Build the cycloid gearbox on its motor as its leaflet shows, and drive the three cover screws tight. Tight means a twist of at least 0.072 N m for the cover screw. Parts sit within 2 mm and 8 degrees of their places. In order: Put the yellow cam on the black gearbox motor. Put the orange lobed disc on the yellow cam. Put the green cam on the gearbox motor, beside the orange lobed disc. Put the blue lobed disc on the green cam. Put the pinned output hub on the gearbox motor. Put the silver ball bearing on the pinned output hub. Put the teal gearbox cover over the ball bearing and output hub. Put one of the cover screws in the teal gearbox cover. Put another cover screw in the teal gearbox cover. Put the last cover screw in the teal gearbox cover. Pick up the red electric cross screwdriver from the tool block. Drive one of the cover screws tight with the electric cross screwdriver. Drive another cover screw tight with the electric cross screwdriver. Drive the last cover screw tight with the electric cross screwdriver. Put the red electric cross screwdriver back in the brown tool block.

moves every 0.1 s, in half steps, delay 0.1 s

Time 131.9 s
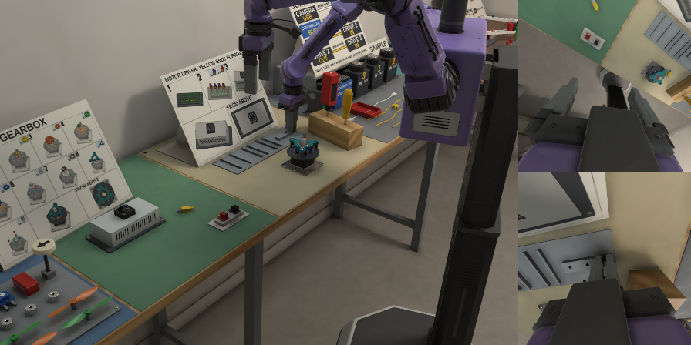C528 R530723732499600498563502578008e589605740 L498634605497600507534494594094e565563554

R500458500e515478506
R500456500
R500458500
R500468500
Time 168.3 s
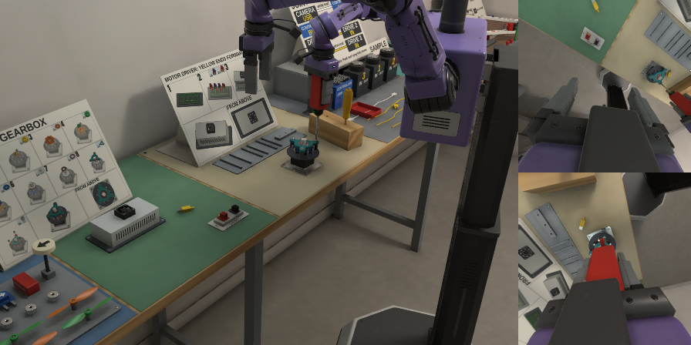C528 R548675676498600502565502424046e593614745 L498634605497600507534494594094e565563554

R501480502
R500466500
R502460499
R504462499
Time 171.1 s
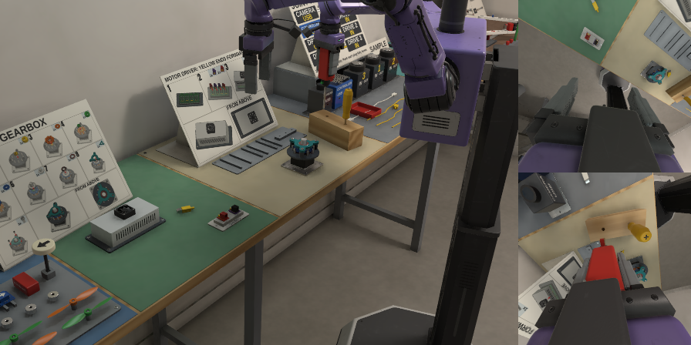C528 R561671731498600501564502424046e637620762 L498634605497600507534494594094e565563554

R514512510
hold
R502502499
hold
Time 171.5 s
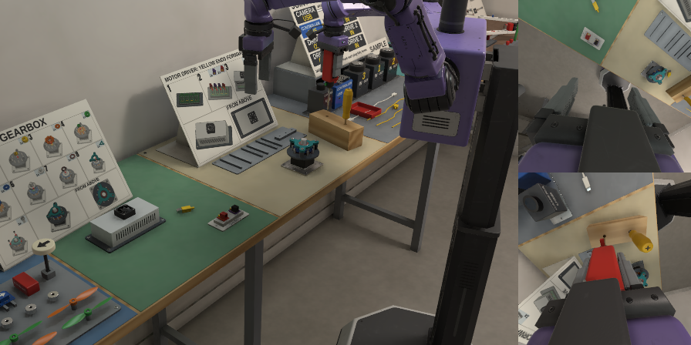C528 R562673732499600501565502424046e639621762 L498634605497600507534494594094e565563554

hold
hold
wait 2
R499504498
R499512498
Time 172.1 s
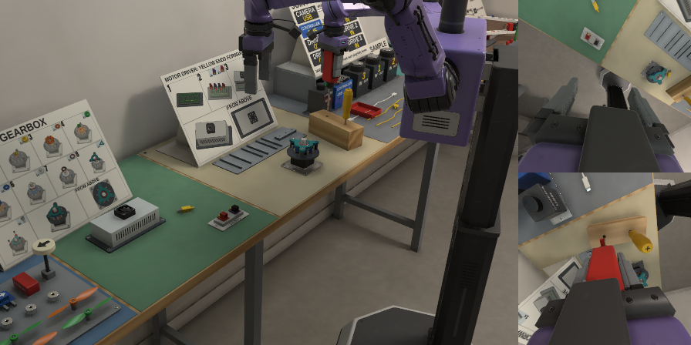C528 R563673732499600501565502424046e639621762 L498634605497600507534494594094e565563554

R501518497
R501520497
R501518497
R502520499
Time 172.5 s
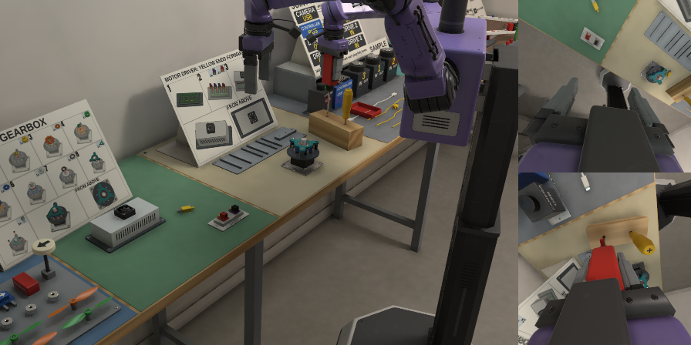C528 R563676732499600501565502424046e639622762 L498634605497600507534494594094e565563554

R502522499
R502524499
R500528500
R500532500
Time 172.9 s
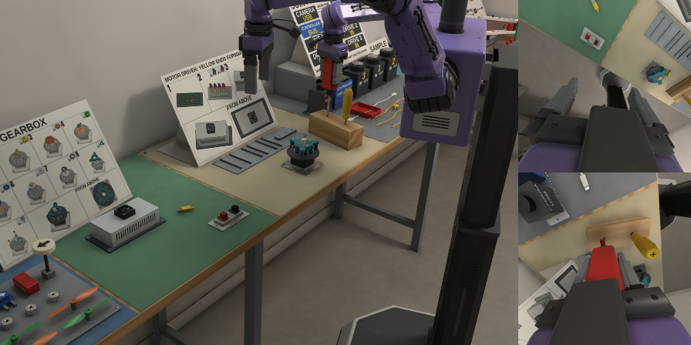C528 R563681732499600501565502424046e639623762 L498634605497600507534494594094e565563554

R500538500
R501542497
R499542498
R501540497
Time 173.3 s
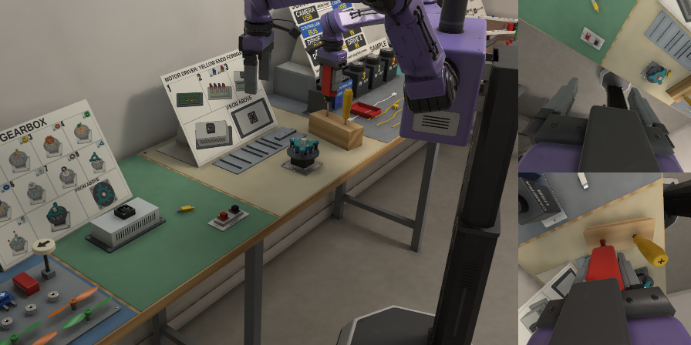C528 R563687732499600501565502424046e639624762 L498634605497600507534494594094e565563554

R502534499
R502526499
R500518500
R500512500
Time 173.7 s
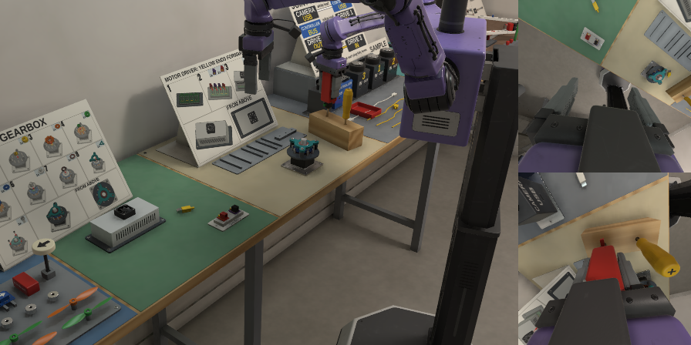C528 R563692732499600502565502424046e639625762 L498634605497600507534494594094e565563554

hold
hold
hold
hold
R502498499500500500526
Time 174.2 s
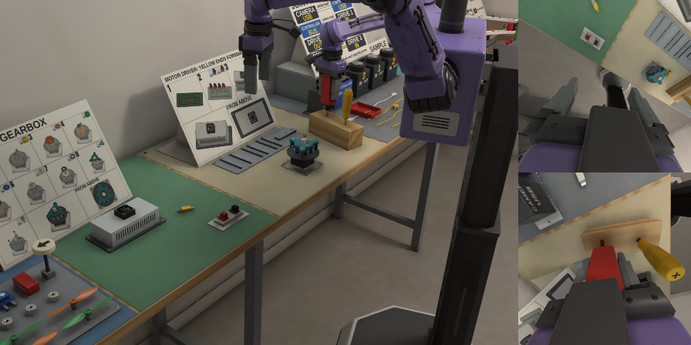C528 R563693732499600501565502424046e639625762 L498634605497600507534494594094e565563554

hold
hold
hold
R500488500
